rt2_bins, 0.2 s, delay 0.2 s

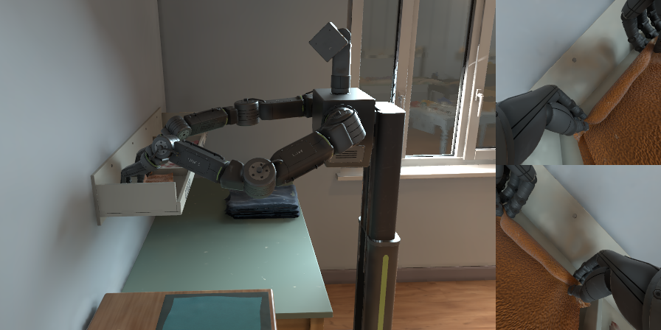R 740 51 372, 20 4 -98, 96 17 21, 5, tips 14 30 105, 18 48 106, 3 47 106, -11 40 102, -23 41 91. L 737 225 373, 21 -3 -98, -97 13 -21, 1, tips 12 -29 106, 17 -44 106, 2 -42 106, -10 -36 102, -23 -40 92. Base. Camera 339 1499 867, 2 -95 -31, -100 -2 -2

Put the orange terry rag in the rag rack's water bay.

0 128 128 128 128 128 128 255 128 128 128 128 128 128 128 128 128 128 128 128 128 128 128 128 128 128 128 128 128 255 128 128 128 128 128 128 128 128 128 128 128 128 128 128 128 128 128 128
